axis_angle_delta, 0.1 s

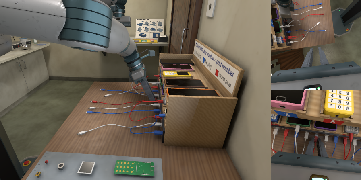R 725 -64 33, 42 -11 -90, -25 -97 0, 15. L 605 229 209, -5 -20 -98, -96 26 0, 24. Camera 524 -717 416, 16 88 -45, 98 -18 0

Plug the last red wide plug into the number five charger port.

right position: 0.2 0.0 0.0; gripper: 0.0
left position: 0.0 0.0 0.0; rotation: 0.99 0.14 0.01 0.1
